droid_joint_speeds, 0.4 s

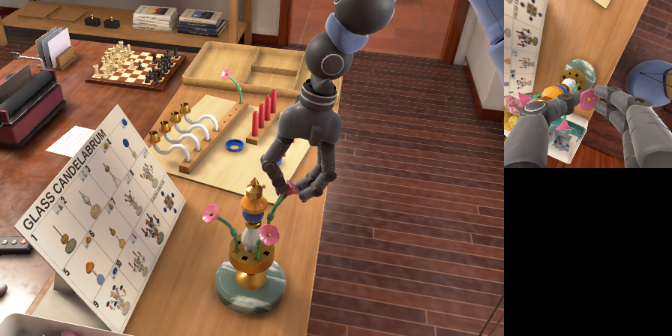R joints -7 133 13 138 -55 20 -4, 525 -412 255, 15 -3 -99, -92 36 -15, 19, tips 0 -21 176, 15 19 178, -15 21 178. Torso joints 580. Base. Camera 961 223 861, -38 -71 -59, -89 46 3

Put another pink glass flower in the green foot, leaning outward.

[-0.02, -0.01, 0.00, 0.01, 0.01, -0.03, 0.00, 0.97, 0.000, 0.000, 0.000, 0.000, 0.000, 0.000, 0.000, 0.000, 0.000, 0.000, 0.000, 0.000, 0.000]
